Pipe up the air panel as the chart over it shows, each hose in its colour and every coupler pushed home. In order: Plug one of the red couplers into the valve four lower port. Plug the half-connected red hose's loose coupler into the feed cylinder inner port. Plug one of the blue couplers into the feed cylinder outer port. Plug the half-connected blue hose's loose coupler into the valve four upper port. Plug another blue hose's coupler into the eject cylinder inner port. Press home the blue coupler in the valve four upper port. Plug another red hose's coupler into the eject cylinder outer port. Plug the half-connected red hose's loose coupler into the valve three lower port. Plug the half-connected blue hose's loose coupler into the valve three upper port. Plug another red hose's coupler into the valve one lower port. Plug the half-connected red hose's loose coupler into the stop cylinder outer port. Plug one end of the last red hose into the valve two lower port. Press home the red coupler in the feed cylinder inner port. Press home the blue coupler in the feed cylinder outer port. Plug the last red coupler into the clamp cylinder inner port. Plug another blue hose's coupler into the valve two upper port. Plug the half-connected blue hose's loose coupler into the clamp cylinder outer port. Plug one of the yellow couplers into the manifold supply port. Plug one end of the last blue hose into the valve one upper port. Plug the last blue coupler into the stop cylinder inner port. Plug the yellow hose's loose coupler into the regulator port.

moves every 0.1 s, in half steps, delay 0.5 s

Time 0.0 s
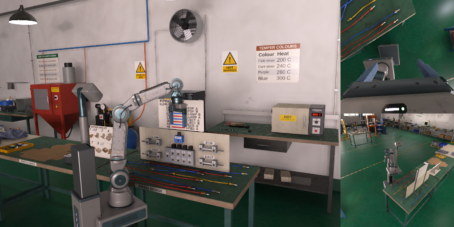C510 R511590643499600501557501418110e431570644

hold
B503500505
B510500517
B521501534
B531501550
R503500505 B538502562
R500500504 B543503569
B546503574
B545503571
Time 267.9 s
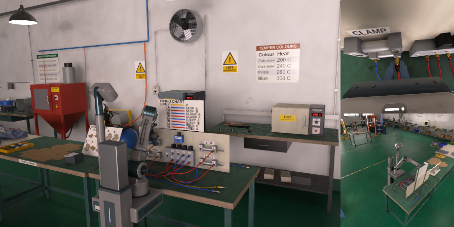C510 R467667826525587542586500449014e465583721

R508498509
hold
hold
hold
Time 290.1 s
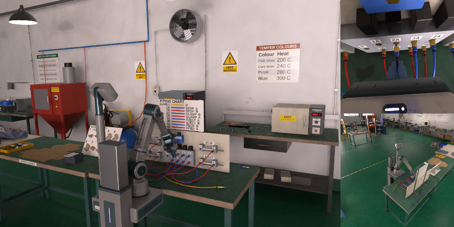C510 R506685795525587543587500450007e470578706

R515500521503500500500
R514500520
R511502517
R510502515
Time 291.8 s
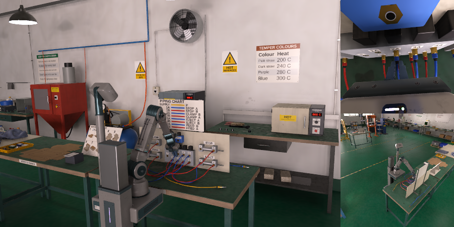C510 R509685800524587543586501450009e474581710

hold
hold
hold
R499500498
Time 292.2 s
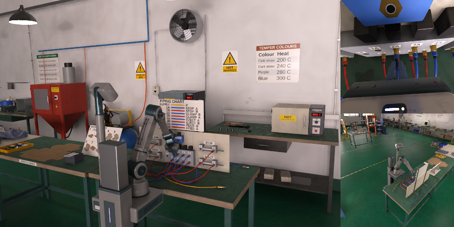C510 R509685799524587543586501450008e473580709

R497500497
R498500494
R496498493
R497498490
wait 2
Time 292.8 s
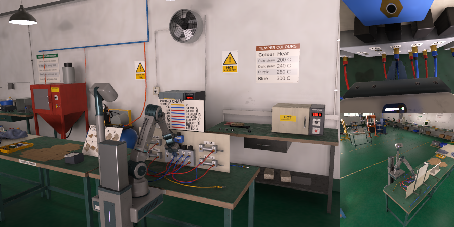C510 R508685799525587543586501450006e472580709

hold
hold
R499500496498500501521
hold
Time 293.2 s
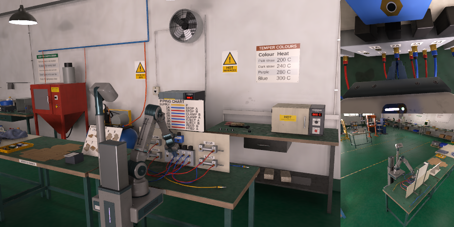C510 R508685799525586544586501450006e472579708

R503498500
hold
hold
hold
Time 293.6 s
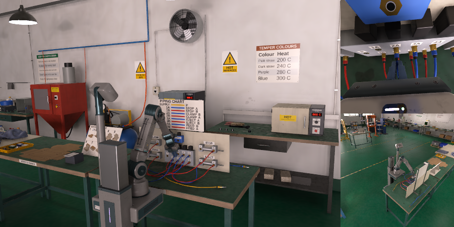C510 R508685799525586544587501450006e472579708

R499486498
R496472495
R489450493
R479436491500498500500
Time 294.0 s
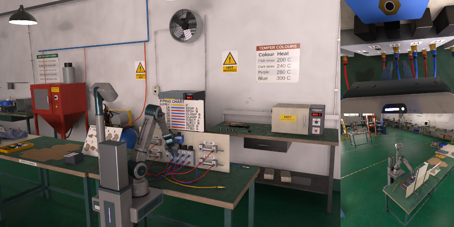C510 R508685798524587543587501450027e472579708

R463424487499494498500
R448422481500490500505
R426430481500486500500
R412446480500484500500
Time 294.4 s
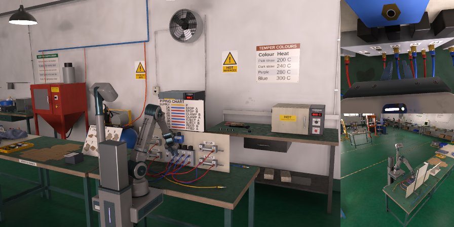C510 R508682798524587543586501450027e472578706

R401468482500482500500
R398486482498480501500
R393500485498478501500
R392508490500478500500
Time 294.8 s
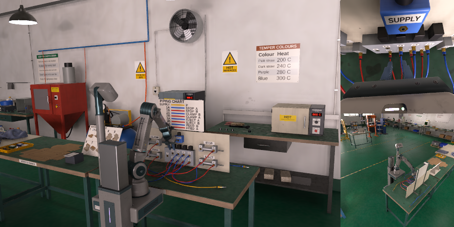C510 R501667795523587544588501453030e464574697

R390516491500480500504
R393522491498480501500
R397526490498480501500
R403528490501480502500
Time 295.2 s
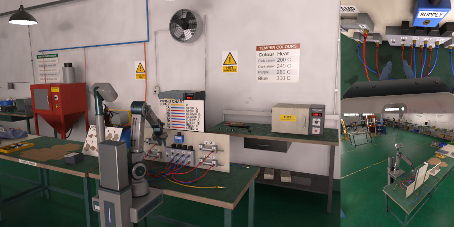C510 R481660791517587547594500465032e450570688

R406532488501480502500
R407538487500480500500
R410544487500480500503
R413550487498482501500
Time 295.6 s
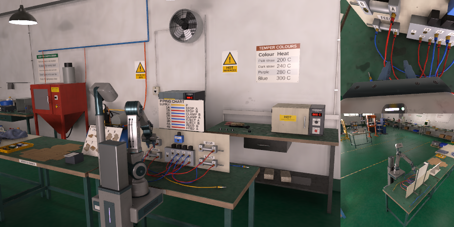C510 R459663789510587548598500479036e442570684

R422560485498484501496
R433568486500484500500
R447572487501488502500
R458574488501490502500e503516568
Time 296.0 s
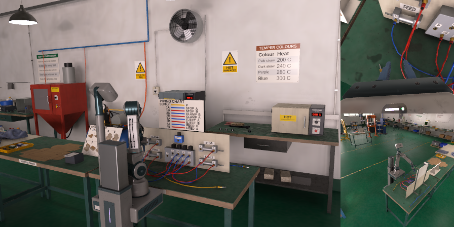C510 R439669786503587550600500493036e441570685

R470572489500492500500
R482568491
R490558495500498500500
R497544497
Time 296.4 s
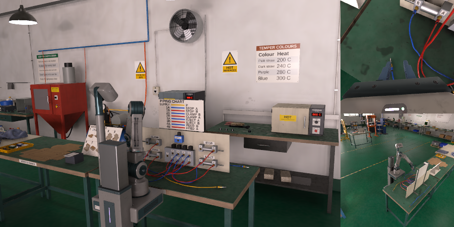C510 R423681783497587549600500506035e447571694

R500526500
R500510500
R500502500
hold
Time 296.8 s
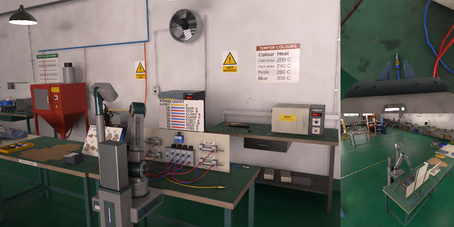C510 R416696781494587549599500511035e447575709

hold
R501512502
R503524503501500502500
R503532503
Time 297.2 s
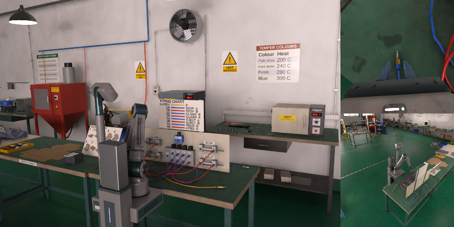C510 R415703781494587549599500512035e449578716

R504530502
hold
R503506500
R500500500
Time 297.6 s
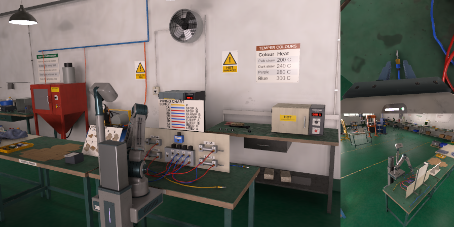C510 R415704781494587549599500512035e449578717

R499502498500500500466
hold
hold
hold
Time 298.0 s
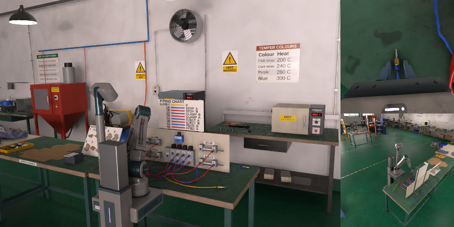C510 R416709781493587550599501512035e453583724

hold
hold
R500490500
R500476500
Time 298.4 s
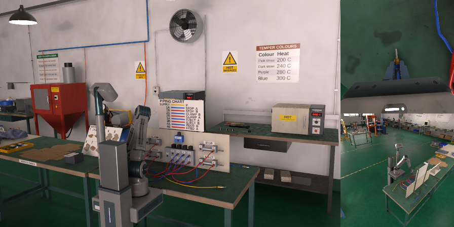C510 R416709781493586550599501512014e453583725

R503454503500502500500
R505440506500506500500
R504430515500510500500
R505426522500514500500e485476439
R508424528500520500500
R514422532500526500500
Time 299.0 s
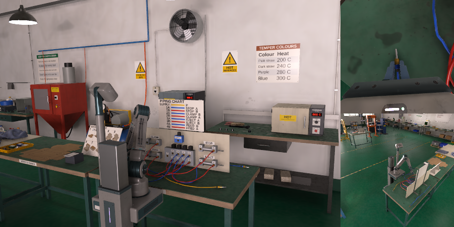C510 R416706781493587550599501512014e452581722

R517422538498530501500
R520426549498534501500
R525436560499534498500
R527444569499532498500
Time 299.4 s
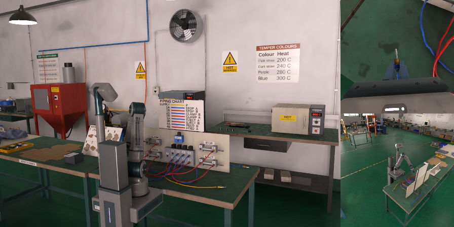C510 R417691784498587550600501503014e446574708

R531456574500530500500
R535468578500526500500
R536480580500522500500
R539490580500520500500
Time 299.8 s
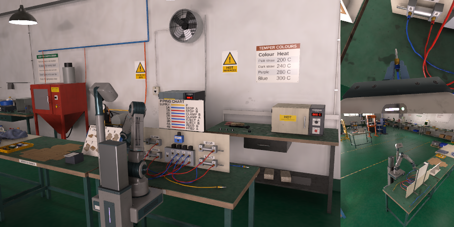C510 R421675794508587549598501481014e447573702

R539496580500516500500
R539500580500514500500
R538504573500510500500
R533504561500506500500
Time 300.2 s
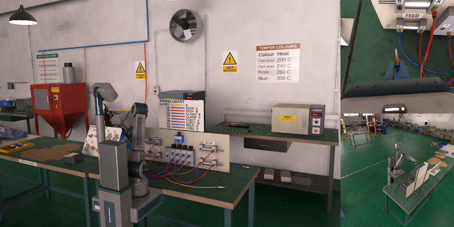C510 R427667809518587545592501461014e450576711

R526504546
R517504530503502500500e514518522
R510502515
R505500506
